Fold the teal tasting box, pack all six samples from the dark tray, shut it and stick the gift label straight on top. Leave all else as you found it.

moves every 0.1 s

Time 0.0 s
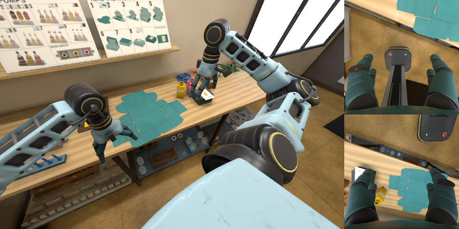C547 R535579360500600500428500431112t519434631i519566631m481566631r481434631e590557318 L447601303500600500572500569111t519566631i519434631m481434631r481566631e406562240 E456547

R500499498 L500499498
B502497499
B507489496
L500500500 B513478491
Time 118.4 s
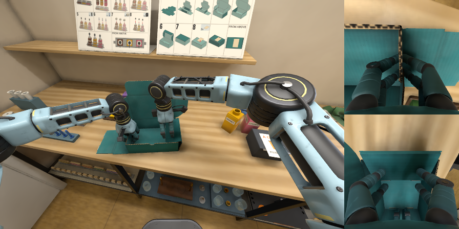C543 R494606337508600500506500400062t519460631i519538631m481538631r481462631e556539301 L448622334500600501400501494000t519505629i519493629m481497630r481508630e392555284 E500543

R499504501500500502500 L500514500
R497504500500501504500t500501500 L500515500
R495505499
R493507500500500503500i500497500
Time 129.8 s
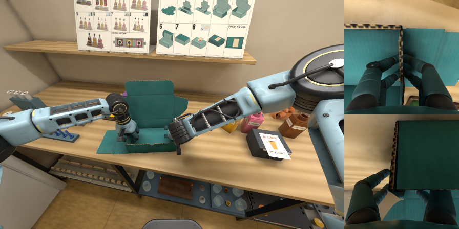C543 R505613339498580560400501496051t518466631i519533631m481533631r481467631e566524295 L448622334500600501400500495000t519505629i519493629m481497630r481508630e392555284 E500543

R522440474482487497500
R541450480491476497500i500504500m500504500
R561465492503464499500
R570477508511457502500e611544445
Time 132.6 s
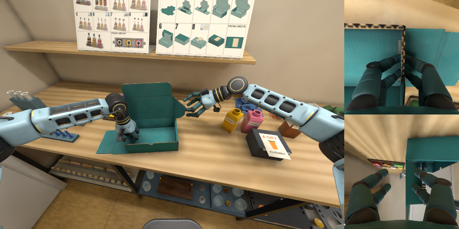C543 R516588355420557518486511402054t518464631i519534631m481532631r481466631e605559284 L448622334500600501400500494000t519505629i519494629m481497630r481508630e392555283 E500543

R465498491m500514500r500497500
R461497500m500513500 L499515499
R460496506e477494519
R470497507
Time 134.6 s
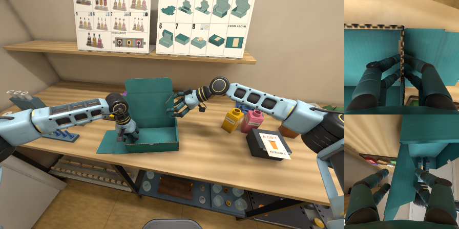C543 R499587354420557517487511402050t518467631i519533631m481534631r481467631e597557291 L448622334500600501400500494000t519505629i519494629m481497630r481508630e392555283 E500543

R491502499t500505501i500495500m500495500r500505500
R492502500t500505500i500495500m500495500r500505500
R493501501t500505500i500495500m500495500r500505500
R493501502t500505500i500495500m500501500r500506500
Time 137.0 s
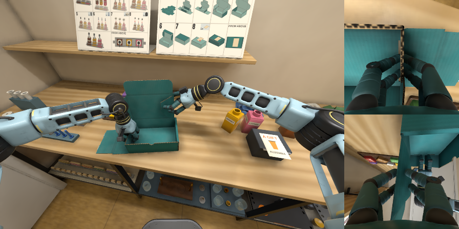C543 R496585355420557518486511402012t519486630i519515630m481524630r481486629e594557293 L448622334500600501400500494000t519505629i519494629m481497630r481508630e392555283 E500543

R520496500t500473500i500526500m500525501r500474501e512496493
R527499500t500477501i500521501m500526500r500473501
R532501501t500487501m500524499r500484501
R533501501m500517499r500494501
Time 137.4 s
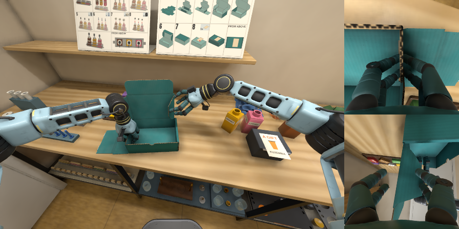C543 R505585355420557518486511402057t519462631i519536631m481550630r481462630e599556290 L448622334500600501400500494000t519505629i519494629m481497630r481508630e392555283 E500543

R533501501m500501500
R531504492500500494500m500493501
R527510476502501484500m500488501r500501500
R518515460501501474500m500488501e517475483
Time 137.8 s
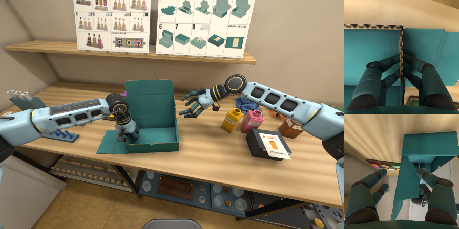C543 R515587351425564519487514402058t519463631i519537631m481546631r481462631e605556284 L448622334500600501400500494000t519505629i519494629m481497630r481508630e392555283 E500543

R506516449497500467500m500490500e506467492
R495516446492499463500m500493500e488464507
R487515447489499461500e473465519
R477514456489500461500e454464530
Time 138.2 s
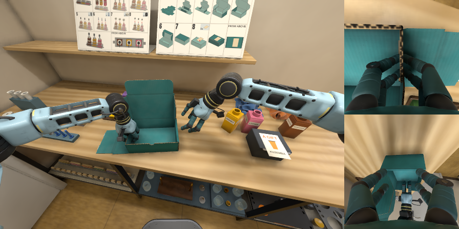C543 R515592333456589512492510401058t519463631i519537631m481538631r481463631e604546284 L448622334500600501400500494000t519505629i519494629m481497630r481508630e392555284 E500543

R463513468489502463500e431466539
R450513484490504466500e412472541
R442514499491505471500e401483536
R446519514493505478500
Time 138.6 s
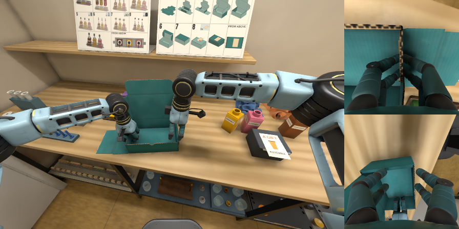C543 R500597328492600502490501400058t519463631i519537631m481537631r481463631e579536297 L448622334500600501400500494000t519505629i519494629m481497630r481508630e392555284 E500543

R458528526496503487500
R474540528
R488551521
R496554511501500500500e489525505
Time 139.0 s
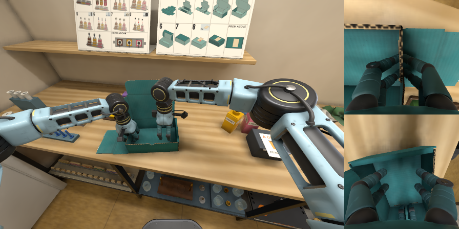C543 R492610335501600499488499401058t519463631i519537631m481537631r481463631e559542302 L448622334500600501400500494000t519505629i519493629m481497630r481508630e392555283 E500543

R499548505e496521503
R500534502e497513502
R500519501
hold
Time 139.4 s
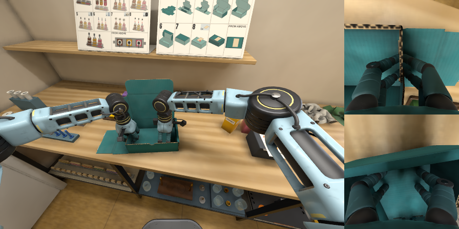C543 R492620336500600500488500401058t519463631i519537631m481537631r481463631e558548302 L448622334500600501400500494000t519505629i519493629m481497630r481508630e392555283 E500543

hold
R500501501
hold
hold
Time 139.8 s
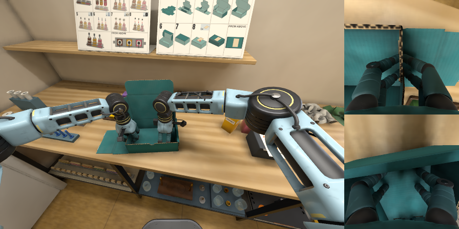C543 R492621336500600500488500401058t519463631i519537631m481537631r481463631e558548302 L448622334500600501400500494000t519505629i519493629m481497630r481508630e392555283 E500543

hold
hold
hold
R501500500
hold
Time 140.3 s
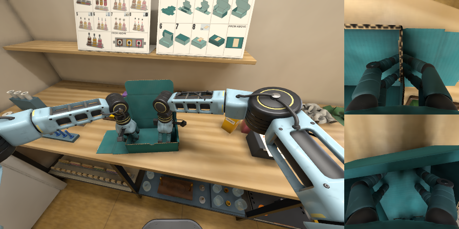C543 R492621336500600500488500401058t519463631i519537631m481537631r481463631e558548302 L448622334500600501400500494000t519505629i519493629m481497630r481508630e392555283 E500543

hold
R500501501
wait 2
R499504501
R499506501
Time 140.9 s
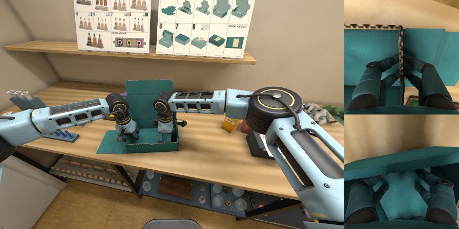C543 R492621336500600500488500401058t519463631i519537631m481537631r481463631e558548302 L448622334500600501400500494000t519505629i519493629m481497630r481508630e392555283 E500543

R499509501
R500509501
hold
hold
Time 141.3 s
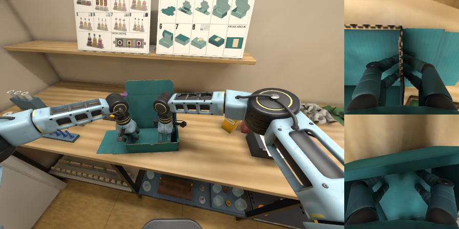C543 R492622336500600500488500401058t519463631i519537631m481537631r481463631e558549303 L448622335500600501400500494000t519505629i519493629m481497630r481508630e392555284 E500543

hold
R500509501 L499502501499500500500t500484491i500524486m500523485r500476486
R500511501 L499502500498500500500t500500499i500500499m500500501r500500501
R500512500i500500501m500499501 Lt500502500i500498500m500498500r500502500
Ri500500501r500499501 Lt500504500i500496500m500496500r500504500
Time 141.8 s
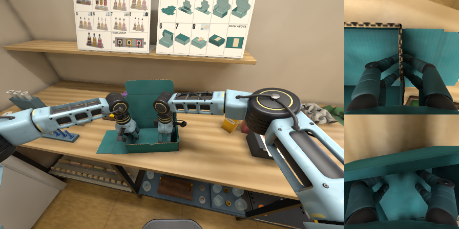C543 R492622336500600500488500401058t519463631i519537631m481538631r481464631e558549302 L448621334500600500400500494001t519508630i519491630m481495630r481510630e392555284 E500543

Rt499499501 Lt500511501i500490501m500486500r500511500
Rm500498501 L500502500t500526501i500474501m500470500r500526500
Lt500530500i500468500m500461498r500536499
Ri500500501r500499501 L499498500t500529499i500468499m500463497r500535498
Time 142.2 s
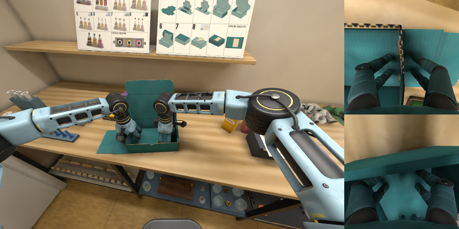C543 R492622336500600500488500401058t519463631i519537631m481538631r481463631e558549303 L448621334500600500400500494047t519533631i519469631m481466630r481536630e392555284 E500543

Rm500498501 L499476501500501497500t500520498i500475497m500478497r500515499
L496451502500500493500t500504500i500489499m500499501r500498501
Rr500498501 L479440502501500485500t500495502i500503501m500508503r500491502
Rm500497501 L458447500501500477500t500492502i500509502m500510503
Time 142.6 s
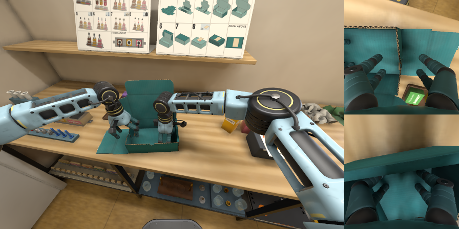C543 R492622336500600500488500401058t519463631i519537631m481538631r481464631e558548302 L445607334510599500401510495069t519541631i519455630m481458630r481540631e389552280 E500543

R500513500 L437470499501500469500i500509502r500495501
L425493497501500465500i500506501
R500512500i500500501 L421516497501500464500r500499500
L426531497502500467500
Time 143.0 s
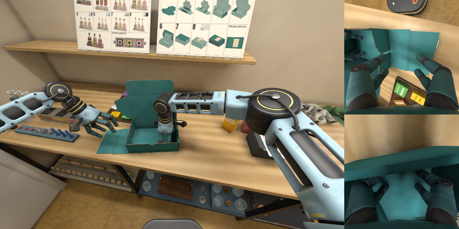C543 R492622336500600500488500401058t518463631i519537631m481537631r481463631e559549303 L423605333547588501412547495059t519537631i519462631m481463631r481537631e377555261 E500543

L445538498502499476500
Rr500498500 L467539499502499487500
Rm500497500 L486528499501499495500
Rt500499500
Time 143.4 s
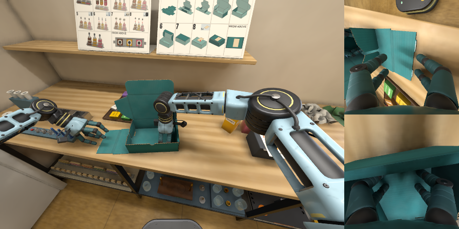C543 R493622336500600500488500401058t518463631i519537631m481537631r481463631e559549302 L412616333562579503422562496058t519537631i519463631m481463631r481537631e375559256 E500543

hold
hold
hold
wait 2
L501501502
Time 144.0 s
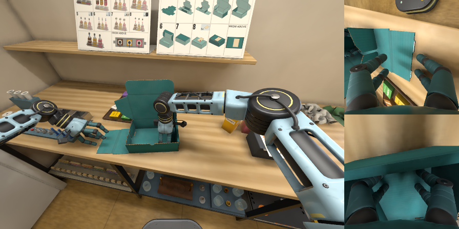C543 R492622336500600500488500401058t518463631i519537631m481537631r481463631e558549303 L412616333561579503421562496058t519537631i519463631m481463631r481537631e375560256 E500543

Rm500497500
Rr500498501 L501501502
Ri500501500
hold
hold
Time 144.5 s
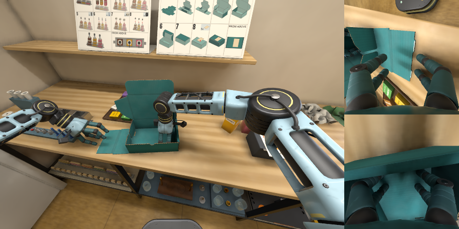C543 R492622336500600500488500401058t518463631i519537631m481537631r481463631e558549303 L412616333561579503421562496058t519537631i519463631m481463631r481537631e375560256 E500543

L504502501
Rm500496501 L507504502
L510504502
L511503501
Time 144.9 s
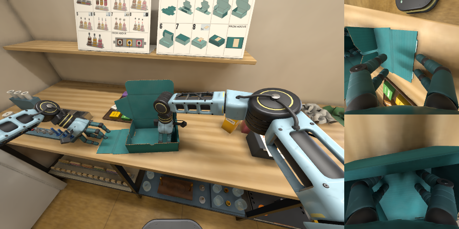C543 R492622336500600500488500401058t518463631i519537631m481537631r481463631e559549303 L414617333561579503421561496057t519537631i519463631m481463631r481537631e375560257 E500543

Ri500501501 L512502501
L512502501
L511502502
L511502501
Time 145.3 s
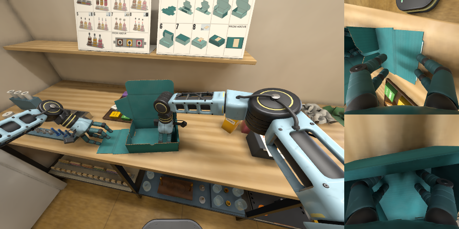C543 R493622336500600500488500401058t518463631i519537631m481537631r481463631e559549303 L416617334561579503421561495059t519538631i519463631m481463631r481538631e376560257 E500543

L510502501t499500500
Rr500498501 L509501501
Rt500500501 L507499501t500496500i500506500m500506500r500494500
Ri500502501 L506495501t500492500i500510499m500510499r500489500
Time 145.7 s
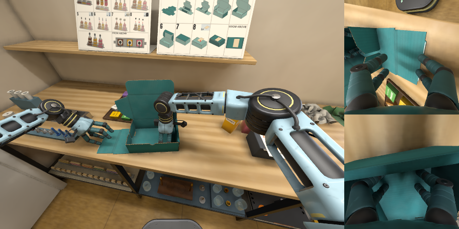C543 R493622336500600500488500401058t519463631i519537631m481537631r481463631e559549303 L418616333560580503420560495059t518541631i519465631m481465631r481540631e376560257 E500543

L507490502i500509499m500509499
L508484502e499493501
L512479502500501498500r500489499
Ri500502500m500496500 L516475502
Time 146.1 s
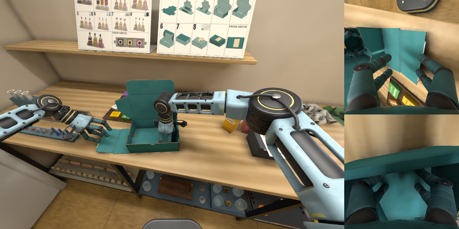C543 R493621336500600500488500401058t519463632i519537631m481537631r481463631e559549303 L419610334560580503420560495052t518540631i519472630m481472630r481540631e376558257 E500543

Rt500500499r500498500 L521475502
L520480502
L502500501i500498500m500498500r500490500
L481523500t500495500i500496500m500496500r500493500
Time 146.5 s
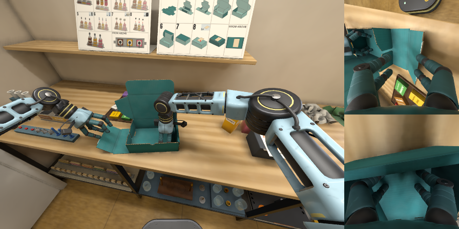C543 R493622336500600500488500401058t519462631i519537631m481537631r481463631e559549303 L421605334560580503420560496048t518536631i519471630m481472630r481535631e376556258 E500543

L475536500m500495500r500497500
Rt500501501 L481535500t500499500i500496500r500499500
L491523500t500503500i500493501m500493501r500504500
R501512500i500502501 Li500494501
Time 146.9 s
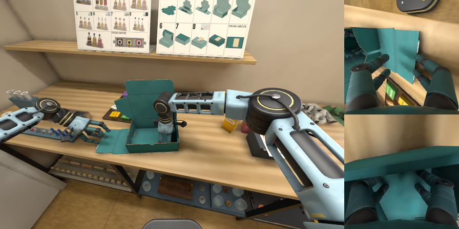C543 R492621336500600500489500401058t519463631i519537631m481537631r481463631e559549302 L415615333562579503421562496053t518535631i519466631m481466631r481535631e376559257 E500543

L499504500
Lm500498500
hold
hold
L503502501
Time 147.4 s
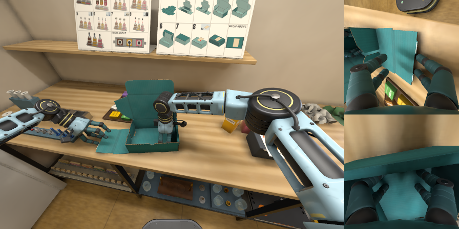C543 R492621336500600500489500401058t519463631i519537631m481537631r481463631e559549303 L414616333561579503421562496057t518537631i519463631m481463631r481537631e376559257 E500543

L507504501
L511504502
L513502502
Rm500495501 L516499502
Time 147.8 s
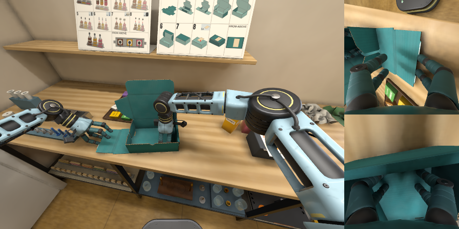C543 R493622336500600500489500401058t519463631i519537631m481537631r481463631e559549303 L417616334561579503421561496060t518540631i519463631m481463631r481540631e376559258 E500543

L520496502r500497501
Rr500498501 L523485502t500497501
L521472502t500498500r500498500
L524462501r500499500
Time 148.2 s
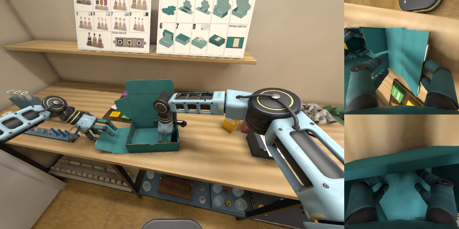C543 R492621336500600500489500401058t519463631i519537631m481537631r481463631e559549302 L424611334561579503421561496058t518537631i519463631m481463631r481537631e376558258 E500543

L529458502
L536457502t500499500
L542458503
L548463504
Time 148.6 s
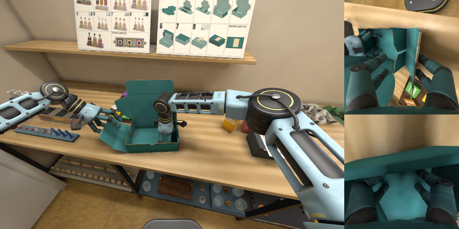C543 R492621336500600500489500401058t519463631i519537631m481537631r481463631e559549303 L435596334561579503421561496058t518537631i519463631m481463631r481537631e377556260 E500543

Rt499500500 L553470504
L555480504
L555489504e513492523
L550500503r500499500
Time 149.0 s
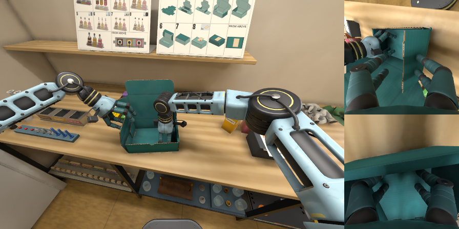C543 R492621336500600500489500401058t518463631i519537631m481537631r481463631e559549303 L453590335561579503421561496057t518537631i519463631m481463631r481537631e380554268 E500543

L543510502
Rm500495500 L533520502t500499501
L525526502
L517528501r500497500
